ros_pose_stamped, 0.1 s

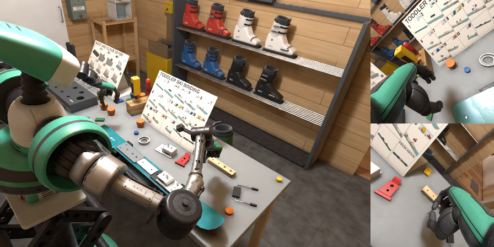R 529 -264 99, -6 -1 -100, 98 19 -6, 0, tips 17 40 106, 18 60 107, 6 45 64, -10 43 57, -22 41 52. L 432 302 171, 0 0 -100, -100 0 0, 52, tips 15 -13 124, 24 -80 125, 6 -80 126, -10 -40 66, -21 -39 59. Base. Camera -129 -749 817, 61 57 -55, 70 -71 5
right_pose: {position: {x: 0.5290, y: -0.2641, z: 0.0988}, orientation: {x: -0.636, y: -0.771, z: 0.020, w: 0.020}}
right_gripper: {position: 0.0000}
right_thumb: {thumb_x: 0.0175, thumb_y: 0.0402, thumb_z: 0.1056}
right_index: {index_x: 0.0183, index_y: 0.0595, index_z: 0.1068}
right_middle: {middle_x: 0.0062, middle_y: 0.0447, middle_z: 0.0643}
right_ring: {ring_x: -0.0100, ring_y: 0.0427, ring_z: 0.0573}
right_little: {little_x: -0.0216, little_y: 0.0413, little_z: 0.0517}
left_pose: {position: {x: 0.4315, y: 0.3018, z: 0.1707}, orientation: {x: 0.707, y: -0.707, z: -0.001, w: 0.000}}
left_gripper: {position: 0.0516}
left_thumb: {thumb_x: 0.0153, thumb_y: -0.0132, thumb_z: 0.1242}
left_index: {index_x: 0.0238, index_y: -0.0796, index_z: 0.1253}
left_middle: {middle_x: 0.0063, middle_y: -0.0800, middle_z: 0.1256}
left_ring: {ring_x: -0.0098, ring_y: -0.0400, ring_z: 0.0661}
left_little: {little_x: -0.0210, little_y: -0.0394, little_z: 0.0595}
base: {forward: 0.0000, left: 0.0000, turn_left: 0.000}

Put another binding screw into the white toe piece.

right_pose: {position: {x: 0.5024, y: -0.2638, z: 0.0985}, orientation: {x: -0.619, y: -0.785, z: 0.018, w: 0.023}}
right_thumb: {thumb_x: 0.0177, thumb_y: 0.0422, thumb_z: 0.1046}
right_index: {index_x: 0.0185, index_y: 0.0572, index_z: 0.1057}
right_middle: {middle_x: 0.0062, middle_y: 0.0445, middle_z: 0.0650}
right_ring: {ring_x: -0.0101, ring_y: 0.0429, ring_z: 0.0572}
right_little: {little_x: -0.0213, little_y: 0.0414, little_z: 0.0517}
left_pose: {position: {x: 0.4316, y: 0.3018, z: 0.1704}, orientation: {x: 0.707, y: -0.707, z: -0.002, w: 0.000}}
left_thumb: {thumb_x: 0.0153, thumb_y: -0.0133, thumb_z: 0.1242}
left_index: {index_x: 0.0237, index_y: -0.0791, index_z: 0.1254}
left_middle: {middle_x: 0.0063, middle_y: -0.0808, middle_z: 0.1256}
left_little: {little_x: -0.0207, little_y: -0.0395, little_z: 0.0596}
